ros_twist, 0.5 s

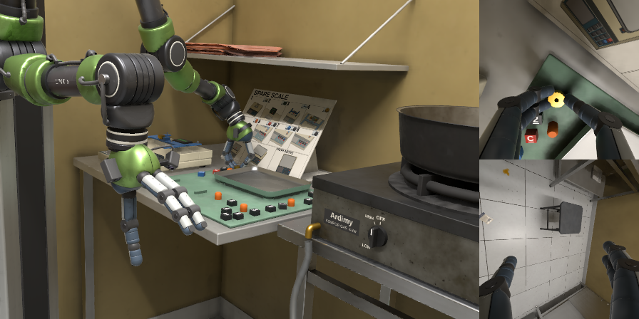R 336 -397 148, 48 -34 -81, 66 -47 58, 126, tips 0 -75 146, 12 74 147, -12 74 147. L 353 631 26, 1 0 -100, 96 -27 1, 15, tips 0 15 144, 12 -16 145, -12 -18 146. Base. Camera 498 -1076 423, -8 97 -21, 99 9 5

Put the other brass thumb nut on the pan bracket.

right_twist: {linear: {x: 0.000, y: 0.000, z: 0.000}, angular: {x: 0.00, y: 0.00, z: 0.00}}
right_gripper: {position: 0.126}
right_thumb: {thumb_x: 0.000, thumb_y: 0.000, thumb_z: 0.000}
right_index: {index_x: 0.000, index_y: 0.000, index_z: 0.000}
right_middle: {middle_x: 0.000, middle_y: 0.000, middle_z: 0.000}
left_twist: {linear: {x: -0.125, y: 0.022, z: 0.108}, angular: {x: 0.00, y: 0.00, z: 0.69}}
left_gripper: {position: 0.000}
left_thumb: {thumb_x: 0.000, thumb_y: 0.002, thumb_z: 0.003}
left_index: {index_x: 0.000, index_y: -0.005, index_z: 0.002}
left_middle: {middle_x: 0.000, middle_y: -0.002, middle_z: 0.001}
cmd_vel: {linear: {x: 0.000, y: 0.000}, angular: {z: 0.000}}
